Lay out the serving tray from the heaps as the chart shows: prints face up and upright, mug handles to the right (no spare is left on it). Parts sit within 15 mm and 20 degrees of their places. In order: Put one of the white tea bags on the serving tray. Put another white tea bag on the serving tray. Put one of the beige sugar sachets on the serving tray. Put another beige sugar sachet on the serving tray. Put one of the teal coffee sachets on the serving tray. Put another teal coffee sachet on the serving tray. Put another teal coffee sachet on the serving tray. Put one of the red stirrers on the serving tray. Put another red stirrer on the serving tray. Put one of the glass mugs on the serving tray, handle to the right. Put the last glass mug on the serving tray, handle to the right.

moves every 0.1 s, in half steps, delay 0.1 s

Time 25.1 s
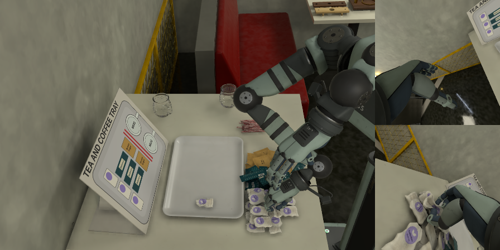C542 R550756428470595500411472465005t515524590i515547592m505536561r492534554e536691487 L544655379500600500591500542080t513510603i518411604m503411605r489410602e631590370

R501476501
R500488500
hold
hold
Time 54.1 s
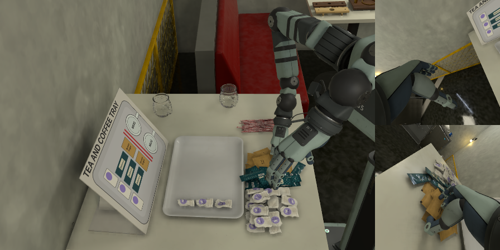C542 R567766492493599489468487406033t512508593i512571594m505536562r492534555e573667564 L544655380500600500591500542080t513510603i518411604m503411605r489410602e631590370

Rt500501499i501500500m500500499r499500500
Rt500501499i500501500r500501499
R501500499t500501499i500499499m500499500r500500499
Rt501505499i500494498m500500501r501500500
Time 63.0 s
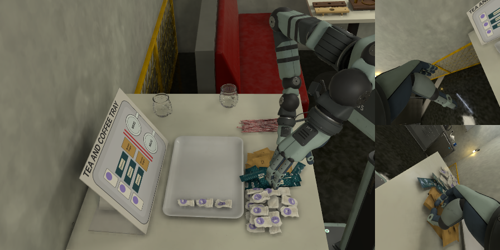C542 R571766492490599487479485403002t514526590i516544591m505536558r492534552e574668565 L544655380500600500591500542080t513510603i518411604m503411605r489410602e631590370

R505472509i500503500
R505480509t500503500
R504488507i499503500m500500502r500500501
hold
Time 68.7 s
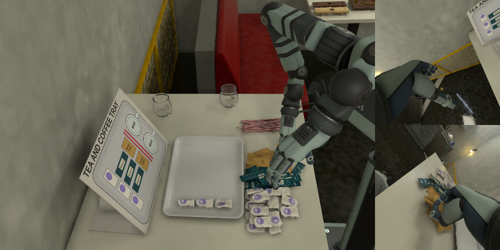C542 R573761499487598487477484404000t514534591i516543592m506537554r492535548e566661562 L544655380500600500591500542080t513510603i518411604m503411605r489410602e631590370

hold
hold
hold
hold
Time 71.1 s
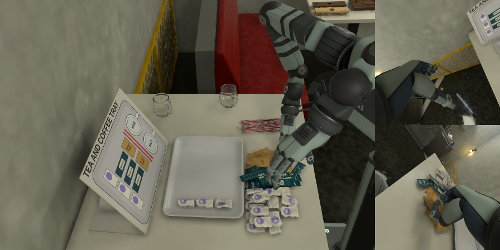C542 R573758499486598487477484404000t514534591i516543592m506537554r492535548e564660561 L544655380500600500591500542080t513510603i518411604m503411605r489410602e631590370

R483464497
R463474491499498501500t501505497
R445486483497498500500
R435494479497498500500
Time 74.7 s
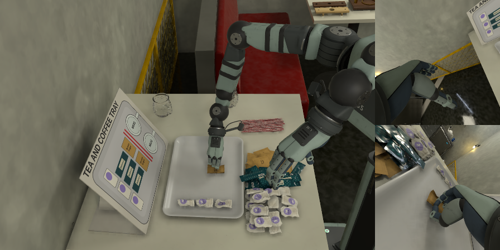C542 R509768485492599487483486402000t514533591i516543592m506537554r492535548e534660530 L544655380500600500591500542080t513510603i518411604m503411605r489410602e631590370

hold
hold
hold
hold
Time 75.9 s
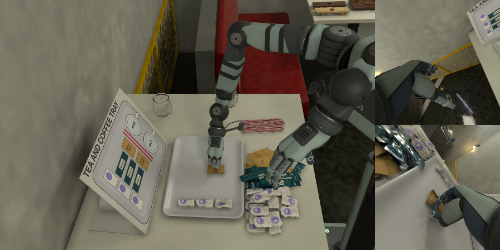C542 R509768485492599487483486402000t514533591i516541591m506537554r492535548e534660530 L544655380500600500591500542080t513510603i518411604m503411605r489410602e631590370

hold
hold
hold
hold
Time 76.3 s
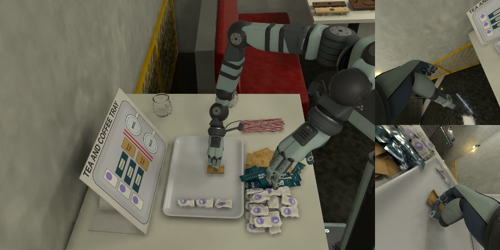C542 R509768485492599487483486402000t514533591i516541591m506537554r492535548e534660530 L544655380500600500591500542080t513510603i518411604m503411605r489410602e631590370

hold
hold
hold
hold
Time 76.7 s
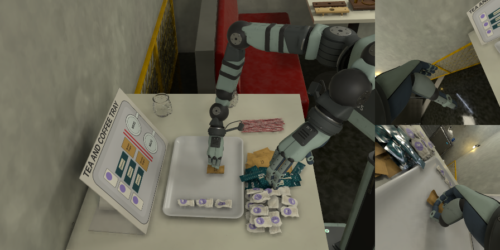C542 R509768485492599487483486402000t514533591i516541591m506537554r492535548e534660530 L544655380500600500591500542080t513510603i518411604m503411605r489410602e631590370

hold
hold
hold
hold
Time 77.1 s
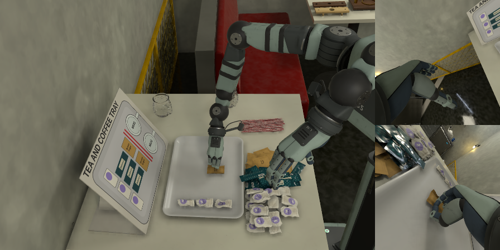C542 R509768485492599487483486402000t514533591i516541591m506537554r492535548e534660530 L544655380500600500591500542080t513510603i518411604m503411605r489410602e631590370

hold
hold
hold
hold
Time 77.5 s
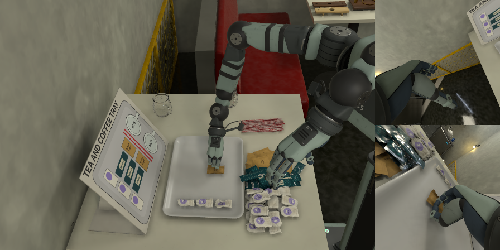C542 R509768485492599487483486402000t514533591i516541591m506537554r492535548e534660530 L544655380500600500591500542080t513510603i518411604m503411605r489410602e631590370

hold
hold
hold
hold
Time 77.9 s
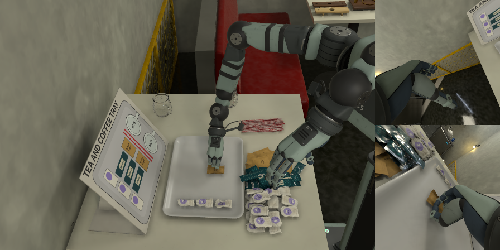C542 R509768485492599487483486402000t514533591i516541591m506537554r492535548e534660530 L544655380500600500591500542080t513510603i518411604m503411605r489410602e631590370

hold
hold
hold
hold
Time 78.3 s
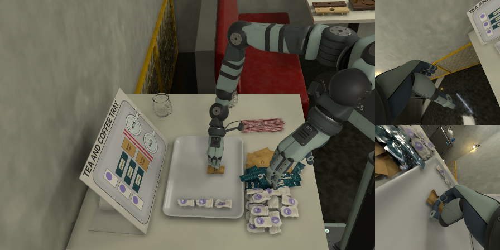C542 R509768485492599487483486402000t514533591i516541591m506537554r492535548e534660530 L544655380500600500591500542080t513510603i518411604m503411605r489410602e631590370

hold
hold
hold
hold
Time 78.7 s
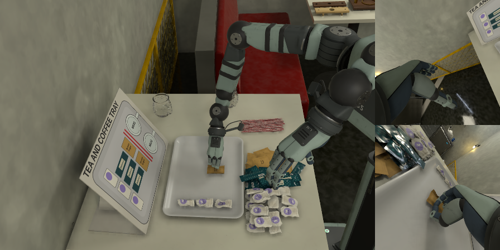C542 R509768485492599487483486402000t514533591i516541591m506537554r492535548e534660530 L544655380500600500591500542080t513510603i518411604m503411605r489410602e631590370

hold
hold
hold
hold
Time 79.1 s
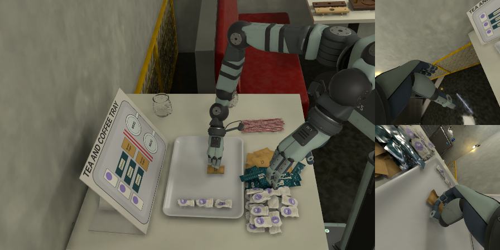C542 R509768485492599487483486402000t514533591i516541591m506537554r492535548e534660530 L544655380500600500591500542080t513510603i518411604m503411605r489410602e631590370

hold
hold
hold
hold
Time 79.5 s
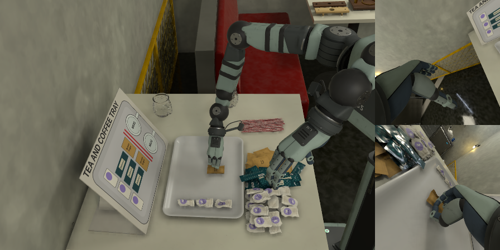C542 R509768485492599487483486402000t514533591i516541591m506537554r492535548e534660530 L544655380500600500591500542080t513510603i518411604m503411605r489410602e631590370

hold
hold
hold
hold
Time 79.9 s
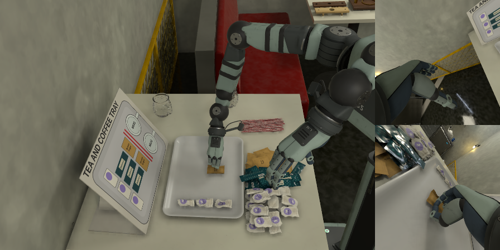C542 R509768485492599487483486402000t514533591i516541591m506537554r492535548e534660530 L544655380500600500591500542080t513510603i518411604m503411605r489410602e631590370

hold
hold
hold
hold
hold
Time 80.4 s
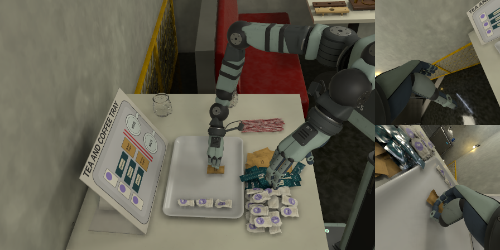C542 R509768485492599487483486402000t514533591i516541591m506537554r492535548e534660530 L544655380500600500591500542080t513510603i518411604m503411605r489410602e631590370

hold
hold
hold
hold
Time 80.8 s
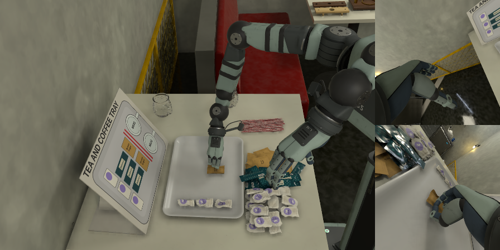C542 R509768485492599487483486402000t514533591i516541591m506537554r492535548e534660530 L544655380500600500591500542080t513510603i518411604m503411605r489410602e631590370

hold
hold
hold
hold
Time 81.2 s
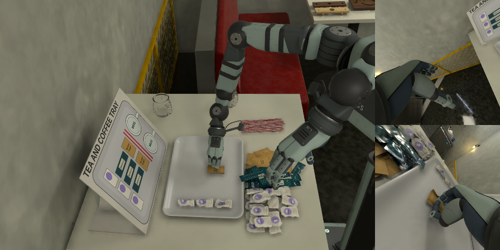C542 R509768485492599487483486402000t514533591i516541591m506537554r492535548e534660530 L544655380500600500591500542080t513510603i518411604m503411605r489410602e631590370

hold
hold
hold
hold
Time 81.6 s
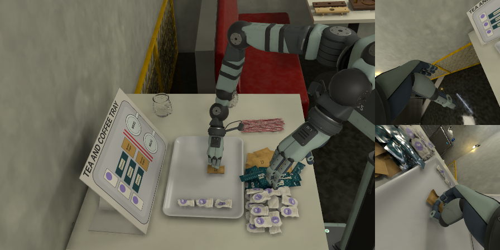C542 R509768485492599487483486402000t514533591i516541591m506537554r492535548e534660530 L544655380500600500591500542080t513510603i518411604m503411605r489410602e631590370

hold
hold
hold
hold
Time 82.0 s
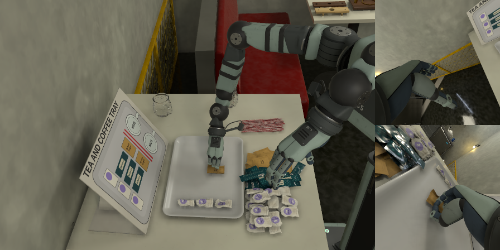C542 R509768485492599487483486402000t514533591i516541591m506537554r492535548e534660530 L544655380500600500591500542080t513510603i518411604m503411605r489410602e631590370

hold
hold
R504500499
R507500499
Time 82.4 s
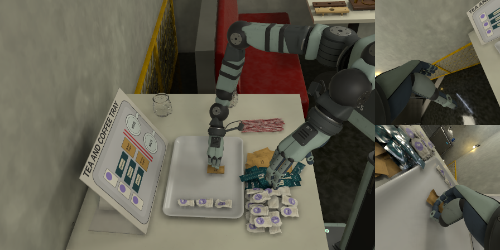C542 R509768485492599487483486402000t514533591i516541591m506537554r492535548e534660530 L544655380500600500591500542080t513510603i518411604m503411605r489410602e631590370

R507500499t501502498i500500499m500500502r500500501
Rt501497499i499507500m500500504r500499504
Rt501493500i499511501m499500508r500498506
Rt500492500i498511501r500499506
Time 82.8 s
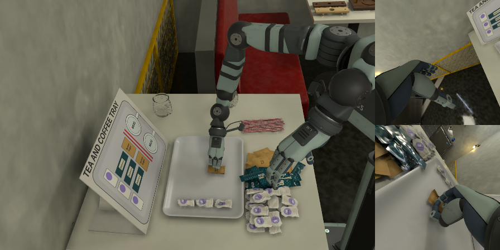C542 R510768485492599487483486402000t514533590i516542590m506537556r492535550e534661530 L544655380500600500591500542080t513510603i518411604m503411605r489410602e631590370

Rt500495500i499507501
hold
hold
R503494500
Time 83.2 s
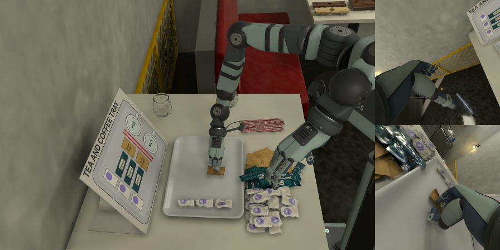C542 R510768485492599487483486402006t515526590i515553592m505537562r492534555e534661530 L544655380500600500591500542080t513510603i518411604m503411605r489410602e631590370

R503480500
R504466499t500498500i500501500
R508450500t499495500i499504500e511458520
R517444500501498499500t499492501i499508500
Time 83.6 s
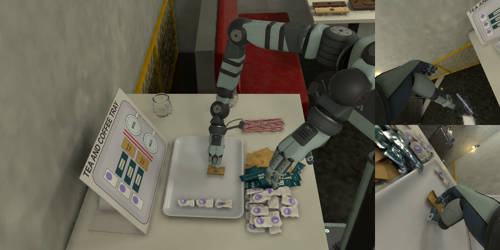C542 R510765485492599487483486402006t515526590i515553592m505537562r492534555e535657531 L544655380500600500591500542080t513510603i518411604m503411605r489410602e631590370

R544454500507490496500t499490501i499510500
R571468502514482495500t498489501i499511499
R588478502516478493500t499489502i499511502
R598486501517476492500t499490503i499509503
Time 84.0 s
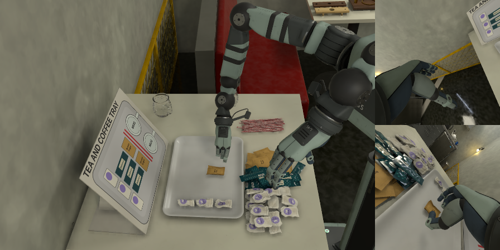C542 R519755485495600492490492401022t514516591i514563592m505537562r492534555e537645534 L544655380500600500591500542080t513510603i518411604m503411605r489410602e631590370

R602490503519474493500
R600490504519474493500
R595490504517476492500
R585494502514480492500
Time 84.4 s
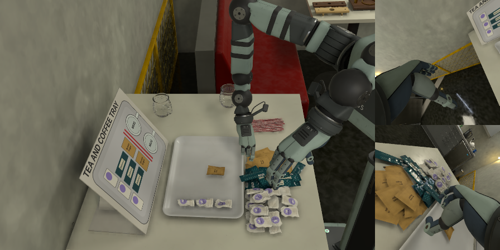C542 R541753486501600505509505400035t513506594i513572595m505537562r492534555e536637527 L544655380500600500591500542080t513510603i518411604m503411605r489410602e631590370

R562510502510486496500e491512481
R537526501506492497500
R517532500
R506530500
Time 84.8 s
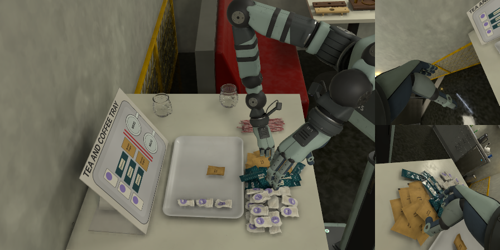C542 R554755487504599513520512403036t513506594i513572595m505537562r492534555e533639523 L544655379500600500591500542080t513510603i518411604m503411605r489410602e631590370

R501520501
R500508500
R501502499
R504500499
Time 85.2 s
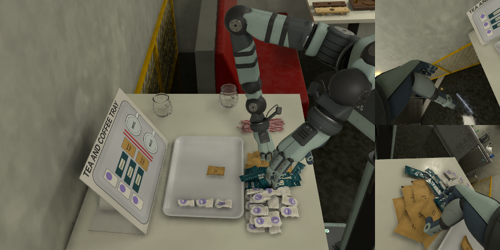C542 R554760487504599513520512403036t513506594i513572595m505537562r492534555e532644522 L544655380500600500591500542080t513510603i518411604m503411605r489410602e631590370

hold
hold
hold
hold
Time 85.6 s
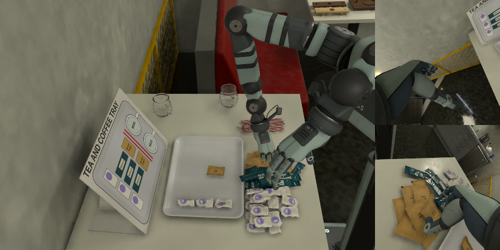C542 R555760487504599513520512403036t513506594i513572595m505537562r492534555e532644522 L544655380500600500591500542080t513510603i518411604m503411605r489410602e631590370

hold
hold
hold
hold
hold
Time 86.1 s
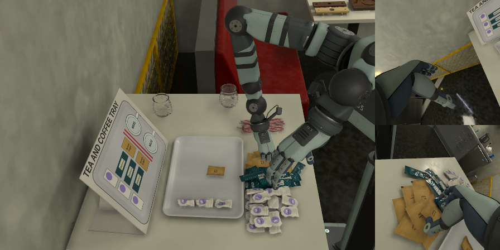C542 R555760487504599513520512403036t513506594i513572595m505537562r492534555e532644522 L544655380500600500591500542080t513510603i518411604m503411605r489410602e631590370

hold
hold
hold
hold
hold
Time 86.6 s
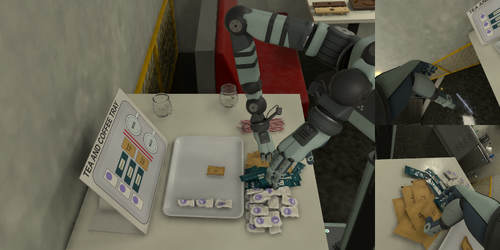C542 R555760487504599513520512403036t513506594i513572595m505537562r492534555e532644522 L544655380500600500591500542080t513510603i518411604m503411605r489410602e631590370

hold
hold
hold
hold
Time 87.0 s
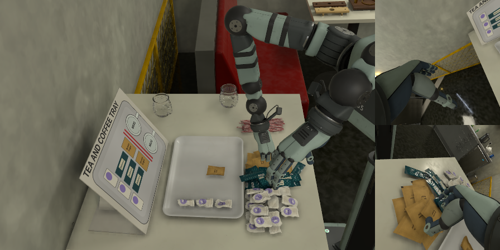C542 R555760487504599513520512403036t513506594i513572595m505537562r492534555e532644522 L544655380500600500591500542080t513510603i518411604m503411605r489410602e631590370

hold
hold
hold
hold
hold
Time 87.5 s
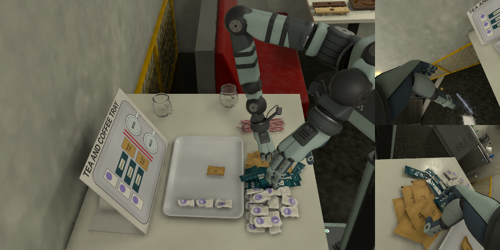C542 R555760487504599513520512403036t513506594i513572595m505537562r492534555e532644522 L544655380500600500591500542080t513510603i518411604m503411605r489410602e631590370

hold
hold
hold
hold
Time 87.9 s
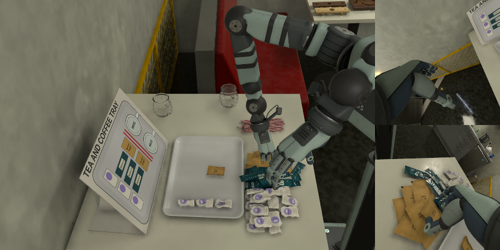C542 R555760487504599513520512403036t513506594i513572595m505537562r492534555e532644522 L544655380500600500591500542080t513510603i518411604m503411605r489410602e631590370

hold
hold
hold
hold
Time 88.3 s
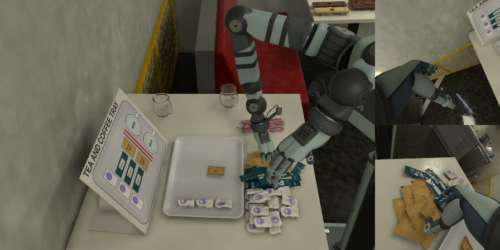C542 R555760487504599513520512403036t513506594i513572595m505537562r492534555e532644522 L544655380500600500591500542080t513510603i518411604m503411605r489410602e631590370

hold
hold
hold
hold
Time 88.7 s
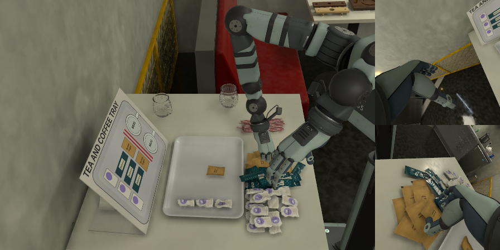C542 R555760487504599513520512403036t513506594i513572595m505537562r492534555e532644522 L544655380500600500591500542080t513510603i518411604m503411605r489410602e631590370

hold
hold
hold
hold
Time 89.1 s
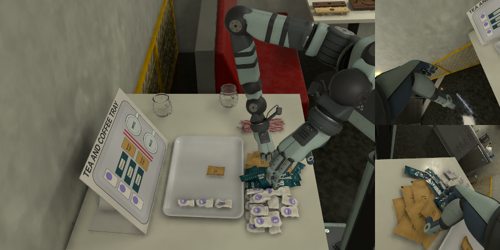C542 R555760487504599513520512403036t513506594i513572595m505537562r492534555e532644522 L544655380500600500591500542080t513510603i518411604m503411605r489410602e631590370

hold
hold
hold
hold
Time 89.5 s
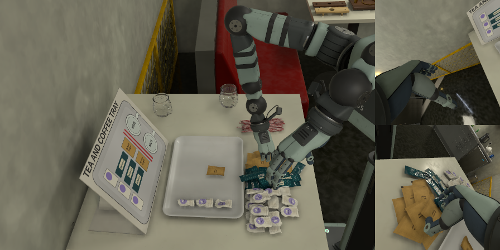C542 R555760487504599513520512403036t513506594i513572595m505537562r492534555e532644522 L544655380500600500591500542080t513510603i518411604m503411605r489410602e631590370

hold
hold
hold
hold
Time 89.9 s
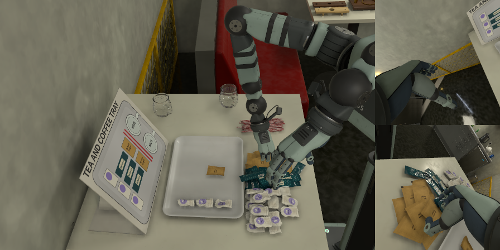C542 R555760487504599513520512403036t513506594i513572595m505537562r492534555e532644522 L544655380500600500591500542080t513510603i518411604m503411605r489410602e631590370

hold
hold
hold
hold
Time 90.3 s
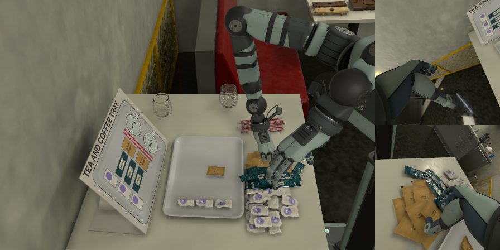C542 R555760487504599513520512403036t513506594i513572595m505537562r492534555e532644522 L544655380500600500591500542080t513510603i518411604m503411605r489410602e631590370

hold
hold
hold
hold
